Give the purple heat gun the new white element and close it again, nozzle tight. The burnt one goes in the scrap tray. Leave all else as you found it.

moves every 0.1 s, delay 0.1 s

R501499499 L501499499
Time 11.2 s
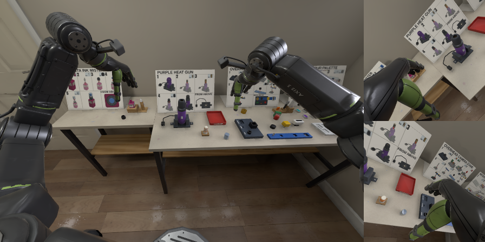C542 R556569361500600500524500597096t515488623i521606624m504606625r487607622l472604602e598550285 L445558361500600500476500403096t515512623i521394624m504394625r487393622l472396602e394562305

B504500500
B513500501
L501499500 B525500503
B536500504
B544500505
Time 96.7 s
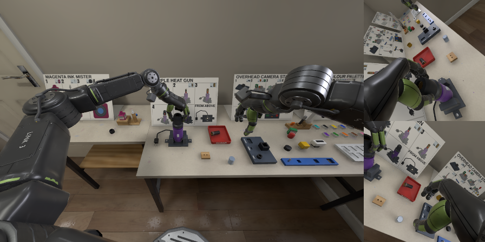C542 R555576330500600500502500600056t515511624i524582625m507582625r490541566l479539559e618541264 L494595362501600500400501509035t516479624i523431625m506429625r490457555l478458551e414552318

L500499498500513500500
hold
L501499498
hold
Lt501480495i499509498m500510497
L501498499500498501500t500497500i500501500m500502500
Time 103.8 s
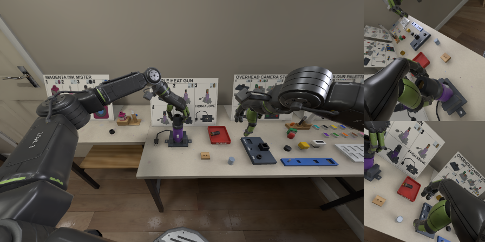C542 R555577330500600500502500600056t515511624i524582625m507582625r490541566l479539559e618541263 L494596362500600500401500514040t513482624i523426625m505427626r490458556l478459551e416554319

L499500499500478500500t502513500i500488500m501485500r500501502l500500503e486492493
L499500499500469501500i500491500m501489500r500502506l500501503
L499499499501462501500t501505500r500501504l501502506e484481490
L500498499501460500500
L501499499500461499500t500498500r500500502l500500503
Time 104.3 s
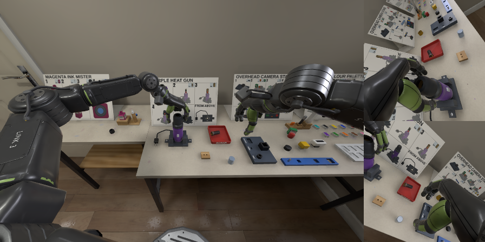C542 R555576330500600500502500600056t515511624i524582625m507582625r490541566l479539559e618541264 L494596363499600500407499463063t515493624i523415625m506415626r490459561l479461556e409548315

L501500499500461499500l500500502e501481497
L501498499500460500500r500500502e509477500
L500498499500460500500r500500502
L500499500500459500500
L500499500500454500500r500500502e530487511
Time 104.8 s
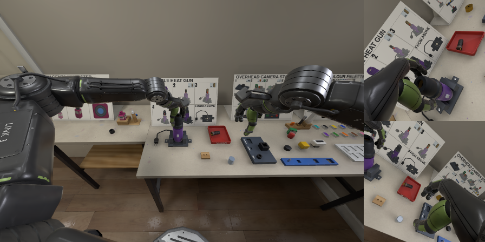C541 R555576330500600500502500600056t515511624i524582625m507582625r490541566l479539559e618541264 L494596363500600500462500407061t515492624i523415625m506415626r490459564l479461559e412537315

L501498500500450500500
L501498499500449500500
L500500499500449500500e547494511
L500500498500449501500
L500499498499449501500
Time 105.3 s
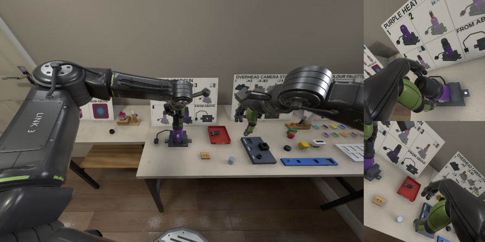C542 R555576330500600500502500600056t515511624i524582625m507582625r490541566l479539559e617541264 L494596363501600501552500415061t515492624i523415625m506415626r490459566l479461559e434532320

L500499498499449500500e546501505
L499500498499449500500e547494500
L499499498500449500500e544497498
L500499498500453500500
L499499499499463500500
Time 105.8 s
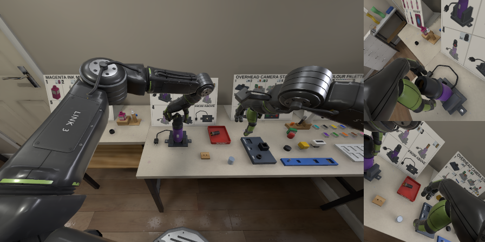C542 R554577330500600500503500600056t515511624i524582625m507582625r490541566l479539559e617541264 L494596363500600501599500483061t515492624i523415625m506415626r490459566l479461559e453532321

L499500499499475500500
L498500499500488500500
L499499499
hold
hold
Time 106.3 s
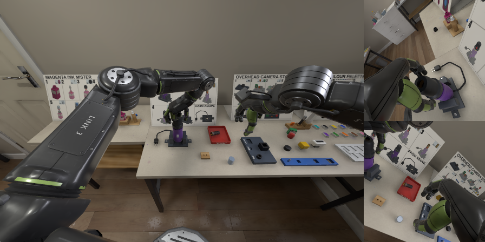C542 R554577330500600500502500600056t515511624i524582625m507582625r490541566l479539559e617541264 L494596362500600500599500515061t515492624i523415625m506415626r490459566l479461559e460537321

L499499499500501500500t500490500i500509500m500510500
L499500499500502500500t500488500i500512500m500512500
L499499499500504500500t500488500i500512500m500512500
L499499499500506500500t500490500i500512500m500512500
L499499499500513499500t500494500i500501500m500501500
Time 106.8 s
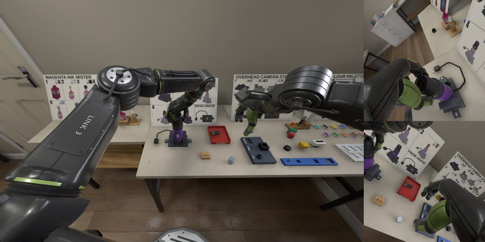C542 R555577330500600500502500600056t515511624i524582625m507582625r490541566l479539559e617541263 L494596362500600500599500510039t515480625i524426626m506427626r490459566l479461559e459536321

L500499499501523499500t501490498i499505499m500505498r500500499l500500499e488487498
L500499499500536500500t502478494i498511497m500510495r500500497l501500497
L499499500500546500500t502470490i498517496m500516494
L499499500500550500500i498517495r500500497
L499499499500551500500t502469490i498520495m500518494r499500497l501500498e462488495
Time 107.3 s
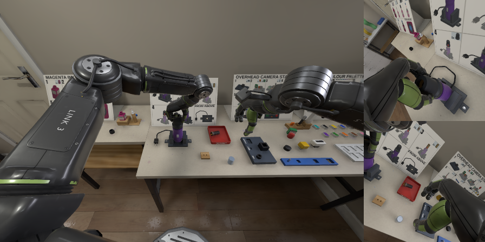C541 R555577330500600500502500600056t515511624i524582625m507582625r490541566l479539559e617541264 L494597363500600500582500443035t515478624i524427625m506428625r491460563l479461556e446529321

L500499499500551500500l500500498
L500499499500550500500r500500497l500500498
L500499499500550499500t504469489i498518495r500499497l500500498e454502491
L500499499500551499500
L501499498500551500500t504468489r500499498l500499498
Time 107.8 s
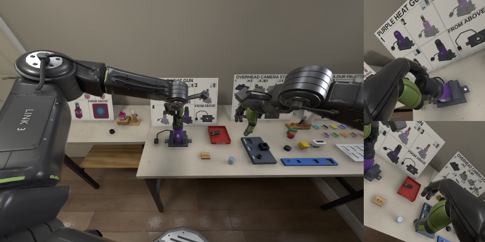C542 R555577330500600500502500600056t515511624i524582625m507582625r490541566l479539559e618541264 L494597363500600500502500400035t515478624i524428625m505429625r490459558l479461553e423528316

L501499498500550500500e464512490
L501499498500546499500
L501499498500541499500r500499499l500499499
L501499498500538500500
L501499498500537500500
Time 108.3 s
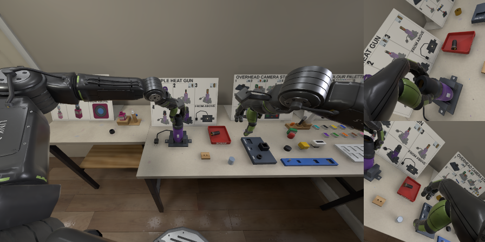C542 R555577330500600500502500600056t515511624i524582625m507582625r490541566l479539559e618541263 L494597363500600500428500431035t514478624i524428625m505428625r490458557l478459551e409536312

L501498498500537500500r499499499l500499499e497527505
L501498498500538500500e504538510
L501499498500541500500e513540513
L501499498500542500500
L501498497500536500500
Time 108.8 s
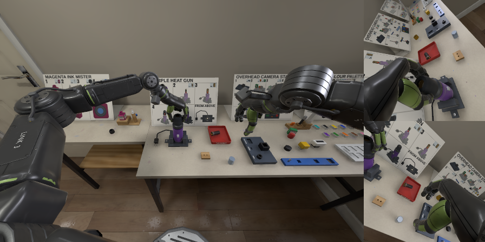C542 R555576330500600500502500600056t515511624i524582625m507582625r490541566l479539559e618541263 L494596363500600500400500496035t514478624i524428625m505429625r490457556l478458551e412551317

L501498497500526500500
L501498497500514500500
hold
hold
hold
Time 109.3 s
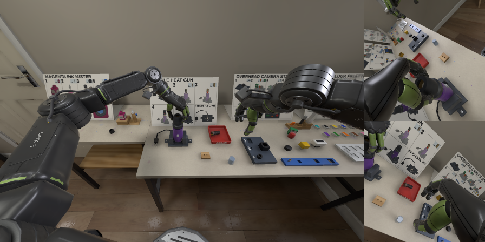C542 R555576330500600500502500600056t515511624i524582625m507582625r490541566l479539559e618541263 L494596363501600500402501520035t514479624i524428625m505429625r490457556l478458551e417553319

L500498497500498501500t503478495i498511498m500511497
L500497497500496501500t501495499i500503499m500503499
L500497498500495500500t500502500i500498500m500499500
L500498498500494500500t501503500i500496500m500497500
L500499498500486501500t501506500i500493500m500494500r500500501l500500501
L500500499500477501500t502513499i500488500m501485499r500502504l501502504e486491493
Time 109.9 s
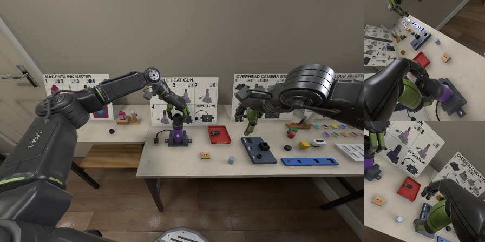C542 R555576330500600500502500600056t515511624i524582625m507582625r490541566l479539559e618541263 L494596362501600500401501514040t513482624i524426625m505427626r490457556l478458551e415553318

L499500500501469500500t502511500i500491500m501489500r500501503l500501503
L499499500501463500500t501505500r500502506l501502505e482482489
L499499499500460500500m501500500l500500503
L500498498500460499500r500500504l500500503
L501499498500461499500t500499500r500500502l500500502e501480497
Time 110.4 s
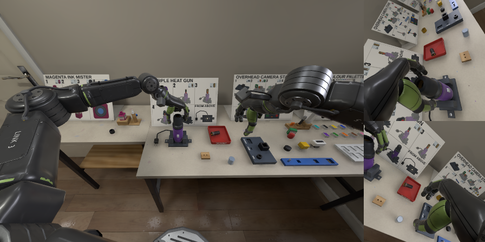C542 R555577330500600500502500600056t515511624i524582625m507582625r490541566l479539559e618541264 L494597363500600500413500450062t515492624i524415625m506415625r490460563l478460556e407545314

L501499499500461500500t500499500r500500502e510477501
L501499499500460500500r500500502l501500501
L501499499500458500500r500500502l501500501
L500499499500454500500e531488511
L500498500500451500500
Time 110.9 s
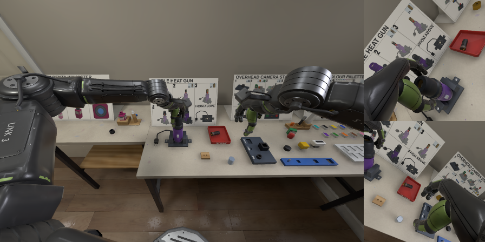C542 R555577330500600500502500600056t515511624i524582625m507582625r490541566l479539559e618541264 L494597362500600500471500404061t515492624i524415625m507415625r490459566l479460559e416536316

L500498500500449500500l500501501
L500499499500449500500e547494512
L500500498500449500500
L500499499499449501500
L500500498498449501500e548500504
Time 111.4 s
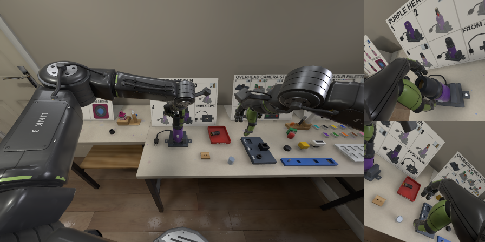C542 R555577330500600500502500600056t515511624i524582625m507582625r490541566l479539559e617541264 L494597363501600501560500420061t515491624i524415625m507415625r490460566l478461560e438534322

L500500498499449500500e549490498
L500498499500449500500
L500498498500453500500e535510500
L499500498500463500500
L499499499500475500500
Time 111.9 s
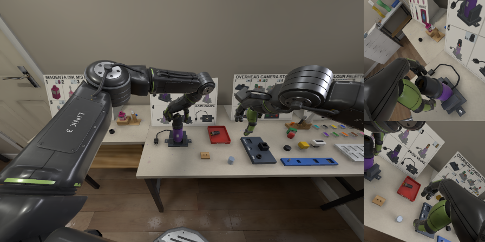C542 R554576330500600500502500600056t515511624i524582625m507582625r490541566l479539559e617541264 L494596362500600500600500498061t515491624i524415625m507415625r490460566l478461560e458535321

hold
L499500499500497500500
hold
hold
L499499499500502500500t500490500i500510500m500510500
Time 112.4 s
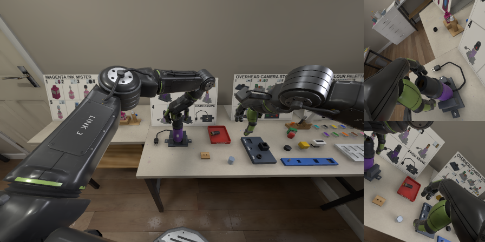C542 R554576330500600500502500600056t515511624i524582625m507582625r490541566l479539559e617541264 L494596363500600500599500515061t515491624i524415625m507415625r490460566l478461560e460536321

L498499499500503499500t500488500i500512500m500512500
L498499499500503499500t500488500i500512500m500512500
L499499499500505500500t500490500i500511500m500512500
L500499499500514500500t500503500i499500500m500502500
L500499499500523500500t500491498i499506499m499505498r500500499l501499499
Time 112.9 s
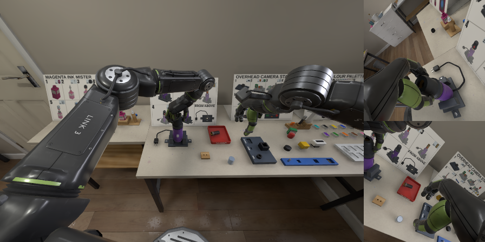C542 R555576330500600500502500600056t515511624i524582625m507582625r490541566l479539559e617541264 L494596362500600500600500509038t515481625i524427626m507427626r490460566l478461560e459536321

L500499500500536500500t501478494i498511497m499510495r500500497l501500497e480486498
L500499500500546500500t502469490i498517495m499515494l501500497
L500499500500550500500t503471491r500500497l501500497
L500498500500551499500t504470490i499519495m500517494r500500497l501499497e461488495
L500498500500551499500
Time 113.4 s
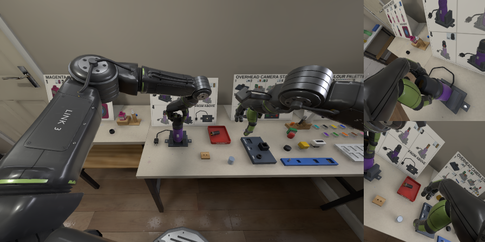C541 R555576330500600500502500600056t515511624i524582625m507582625r490541566l479539559e617541264 L494597363500600500577500436035t514478624i523427625m505429625r490460563l479461556e442528320

L500498499501551500500r500500497l500500498
L501498499501551500500t504469490r500499497l500500498e455501491
L501498499500551499500t503472492i498516496m500514495l500500498
L502498498500551499500t503475494i498515497m500513496r500499497l500499498e458509489
L502499498500550500500t503477494i498514497m500512496
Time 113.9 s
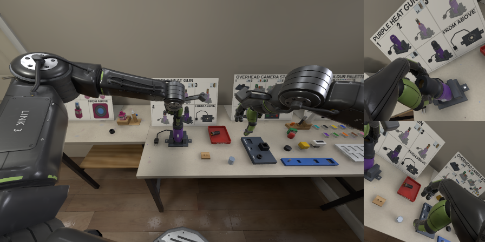C542 R555576330500600500502500600056t515511624i524582625m507582625r490541566l479539559e618541264 L494597363500600500502500400035t514479624i524428625m506429625r490459559l479460553e423529316

L502499498500546500500t504474492i498516496m500514495r500499498l500499499
L501499497500541499500t505470491i498517496m500515495l500499499
L501499497500538499500t505469490i498518495m500516494r500499499
L502499497500537500500r499499499
L502499497500536500500e499527506
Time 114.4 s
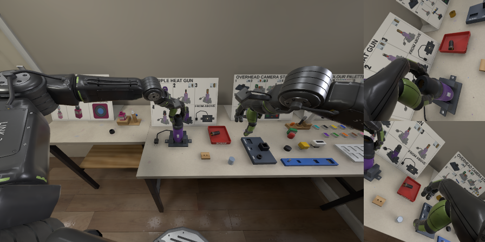C542 R555577330500600500502500600056t515511624i524582625m507582625r490541566l479539559e618541263 L494597363500600501423500436035t515479624i524428626m506429625r490458556l478459551e408538312

L502498497499538500500e503539509
L501499497499542500500e512540512
L501499497499542500500
L501499496499536500500
L500499496499526500500
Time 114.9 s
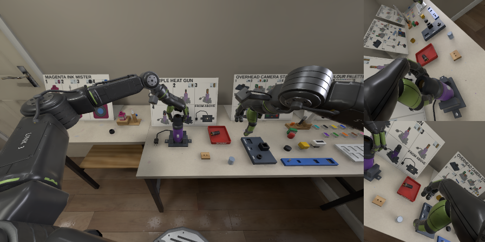C542 R555577330500600500502500600056t515511624i524582625m507582625r490541566l479539559e618541263 L494597363500600501400500496035t515479624i524428625m506430625r489457556l478458551e412552317

L500499496499514500500t504471491m500514495
Lt504469490i497518495m500515495
hold
hold
L500498497500498501500t503479495i499512498m500510497
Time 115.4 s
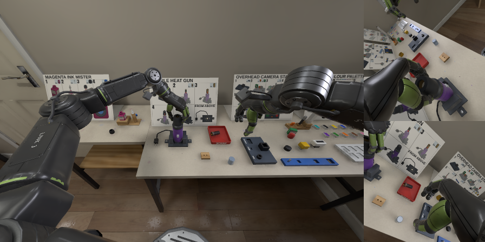C542 R554577330500600500502500600056t515511624i524582625m507582625r490541566l479539559e618541263 L494597363501600500402501520035t514479624i523428625m506430625r489457556l478458551e417554319

L500497497500497501500t501495499i500503499m500503499
L500497497500496500500t500502500i500498500m500499500
L500498497500493500500t501503500i500496500m500497500
L499499497499486500500t501506500i500493500m500493500r500500501l500500501
L499500498499477500500t502512500i500488500m500485499r500500503l500501504
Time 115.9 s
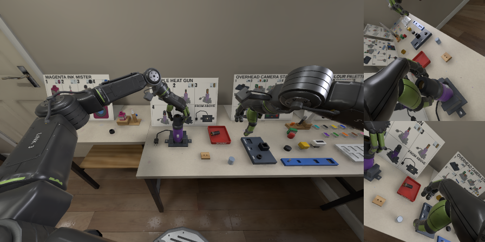C542 R555577330500600500502500600056t515511624i524582625m507582625r490541566l479539559e618541263 L494597362501600501401501511042t514483624i524425626m506427626r489457556l478458551e415554319

L499501500500468501500t501510500i500491500m500489500r500501503l500501503e482486490
L500500500500463501500t500505500r500502506l501502505
L500498499500461500500r500501504l501500503e488478491
L501498498500460499500t500499500r500500504l500500503
L500498498500460499500r500500502l500500502
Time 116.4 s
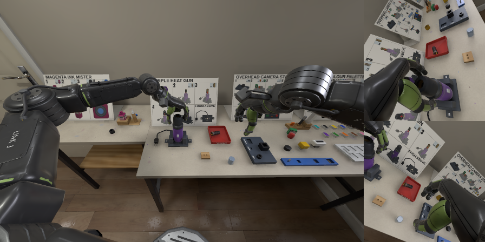C542 R555577330500600500502500600056t515511624i524582625m507582625r490541566l479539559e618541264 L494597363500600500413500450062t515492624i524415626m506415626r490459562l478460556e408547314

L500500499500461500500r500500502e509481501
L501499500500461500500r500500502l501500501
L501499499500459500500l501500501
L500499499500454500500r500501501e528487510
L500499499500450500500
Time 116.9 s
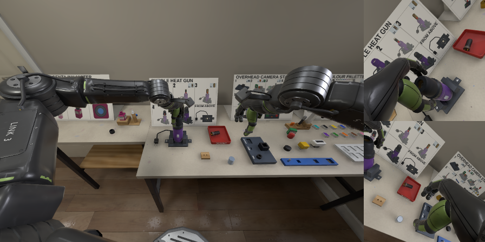C542 R555577330500600500502500600056t515511624i524582625m507582625r490541566l479539559e618541264 L494597363500600500470500405062t515492624i524415626m506415626r490459565l479460559e412538315

L500498499500449500500l500501501
L500499499500449501500e548493512
L501499499499448501500
L501499499499448501500
L500500498499449500500e546502505
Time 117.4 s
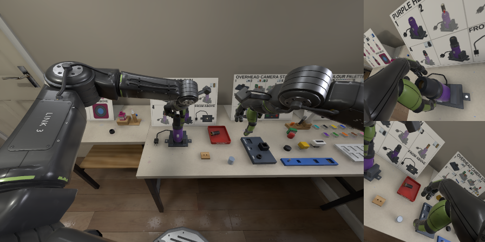C542 R555577330500600500502500600056t515511624i524582625m507582625r490541566l479539559e617541264 L494597363500600500568500426062t515492624i524415626m506415626r490460566l478461560e439534322

L499500498499449500500e547492499
L499498498500449500500e544497498
L500498498500454500500
L500500499499464500500
L499500499499475500500e519508500
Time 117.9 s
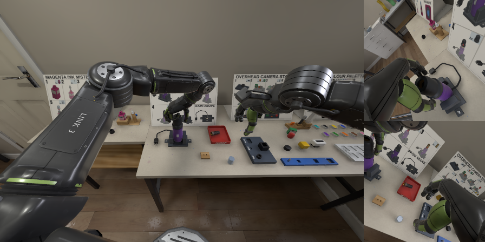C542 R554576330500600500502500600056t515511624i524582625m507582625r490541566l479539559e617541264 L494597363500600500600500503062t515492624i524415626m506415626r490460566l478461560e458536322

L499500499500488500500
hold
hold
hold
L498499499500501500500t500490500i500509500m500510500
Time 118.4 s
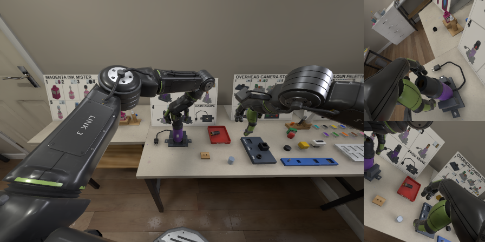C542 R554577330500600500502500600056t515511624i524582625m507582625r490541566l479539559e617541264 L494597363500600500599500514062t515492624i524415626m506415626r490460566l478461560e460536321

L498499499500502500500t500488500i500511500m500512500
L499498499500503500500t500488500i500512500m500512500
L499498499500506500500t500490500i500512500m500512500
L499499499500514500500t500491500i500501500m500506500
L500499499500523500500t501491498i499506498m500505497r500500499l501499499
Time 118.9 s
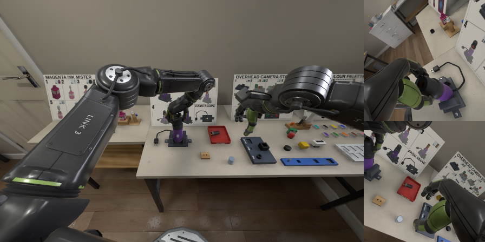C542 R555577330500600500502500600056t515511624i524582625m507582625r490541566l479539559e617541264 L494597363500600500600500502038t515480625i524427626m506428627r490460566l478461560e458535321

L500500499500535499500t501478494i498511497m500510495r500500497l501500497e480486498
L499500500500545499500t501478494i498514497m500512495l501500497
L499499499501550500500t501480494i499512497m500511496r500500497l501500497
L499499499501551500500t502477494i499514497m500512496r500500497l501499497e463488495
L500499499500551500500t502474492i498515496m500514495
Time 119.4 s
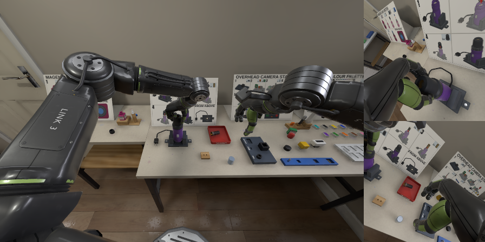C542 R555576330500600500502500600056t515511624i524582625m507582625r490541566l479539559e617541264 L494597363500600500570500429036t515478624i524427625m506428625r490460562l479461556e442527320

L500499499500551500500t502471491i498516496m500515495r500500497l500500498
L500499499500551500500r500499497l500500498e455502492
L500499499500551500500l500500498
L500499499500551500500r500499498l500499498e458509489
L500499499500549499500
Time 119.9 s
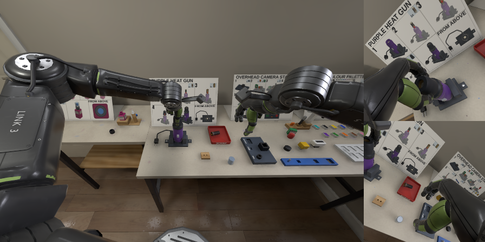C542 R555577330500600500502500600056t515511624i524582625m507582625r490541566l479539559e618541264 L494597363499600500482500402035t514478624i524428625m506428625r490459558l479460552e419529315

L500499498500545499500
L501499498500540499500t504471491r500499499l500499499
L501499498500537500500
L501499498500536500500
L501499498500535500500r500499499
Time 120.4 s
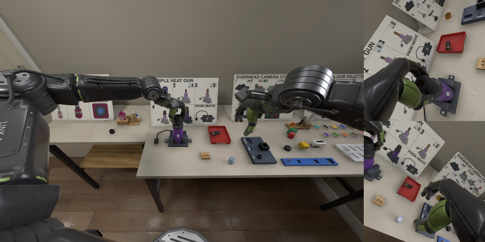C542 R555576330500600500502500600056t515511624i524582625m507582625r490541566l479539559e618541263 L494597363500600500420500440035t514478624i524428625m505428625r490458557l478459551e408537312

L501499498500537500500e501535508
L501499498500540500500e509543512
L500499498500542500500
L501499497500537500500
L501499497500529500500
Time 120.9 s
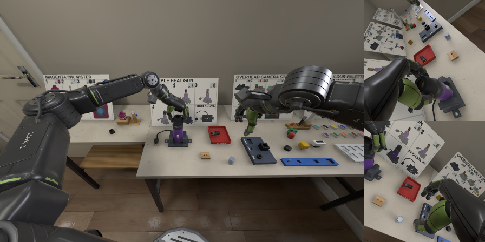C542 R555577330500600500502500600056t515511624i524582625m507582625r490541566l479539559e618541263 L494597363500600500400500500035t515478624i524428625m505428625r490458556l478459551e412551316

L501499497500516500500
hold
L500499497500501500500
hold
hold
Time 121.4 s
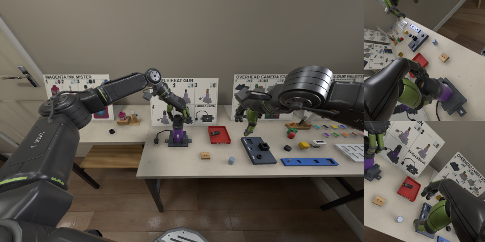C542 R555577330500600500502500600056t515511624i524582625m507582625r490541566l479539559e618541263 L494597363501600500402501521035t514478624i524428625m505428625r490458556l478459551e417554319

L500498497500498501500t503478494i498512498m500511497
L500497497500496501500t501492498i499504499m500504499
L500497498501495500500t500501500i500499500m500499500
L500498498501494500500t501503500i500497500m500497500
L500498498500486500500t501504500i500495500m500495500
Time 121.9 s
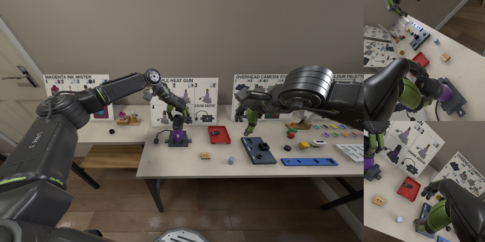C542 R555577330500600500502500600056t515511624i524582625m507582625r490541566l479539559e618541263 L494597362501600500401501515039t513481624i524427625m505427625r490458556l478459551e416554319

L500500499500477501500t502513500i500487500m501486500r500500503l500500503
L499500500500469501500t502512500i500490500m501490500r500501504l500501503e484484491
L499500499500463500500t501507500r500502507l501502506
L500499499501460500500t500501500r500501504l500501503
L500499498500461500500r500500504l500500503
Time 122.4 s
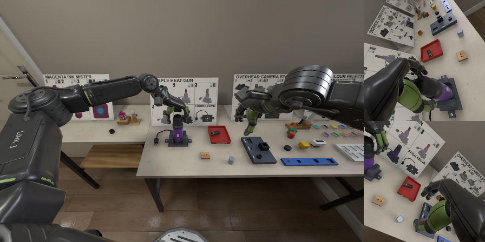C542 R555576330500600500502500600056t515511624i524582625m507582625r490541566l479539559e618541264 L494597362500600500407500464062t515493624i524415625m506415625r490459562l478460556e409548315

L500498499500462499500t500499500r500500502l500500502e501480497
L501499499500462499500t500499500r500500502e508478500
L501499499500461500500r500500502
L500499499500459500500r500500502l500500501
L500498499500455500500r500501501e529487510
